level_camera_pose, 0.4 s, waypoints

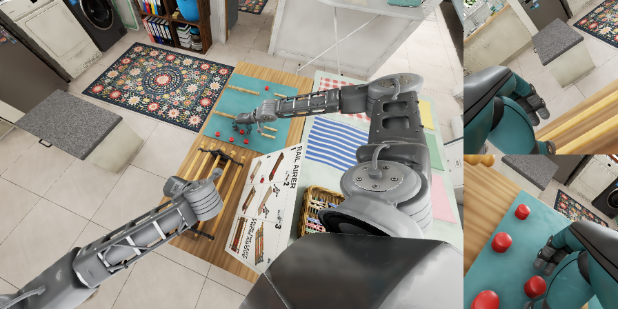R 55 697 462, 0 100 -1, -90 1 44, 43, tips 15 18 124, 24 76 125, 6 75 125, -10 40 65. L -170 553 118, -8 100 4, 92 9 -38, 28, tips 15 -25 124, 24 -68 125, 6 -68 125, -10 -40 66. Base. Camera 1588, 0 91 42, 100 0 0
R514674366500600499410501544043t500500500i500500500m500500500r500500500 L457638280492600504592509462028t500500500i500500500m500500500r500500500 B500500500

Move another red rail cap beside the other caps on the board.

R515665367500600500411500546042r500500501 Lr500500499
